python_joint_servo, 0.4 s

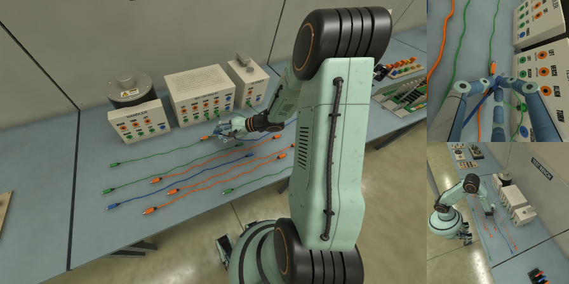R joints 26 33 123 -88 -56 80, 468 -16 74, 51 65 -57, 86 -31 41, 11, tips 0 -15 146, 10 6 145, -12 8 146. Torso joints 280. Base. Head -22 55. Camera 39 183 670, 53 -21 -82, -38 -93 0
arm.servo_j([0.448, 0.582, 2.148, -1.544, -0.984, 1.404])
arm.gripper.move(0.011)
arm.move_thumb(0.000, -0.015, 0.146)
arm.move_index(0.010, 0.006, 0.145)
arm.move_middle(-0.012, 0.008, 0.146)
torso.move(0.280)
base.move(0.000, 0.000, 0.000)
head.move(-0.385, 0.961)

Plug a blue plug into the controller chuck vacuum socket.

arm.servo_j([0.483, 0.559, 2.216, -1.317, -0.929, 1.359])
arm.gripper.move(0.008)
arm.move_thumb(0.000, -0.013, 0.145)
arm.move_index(0.010, 0.005, 0.145)
arm.move_middle(-0.010, 0.006, 0.145)
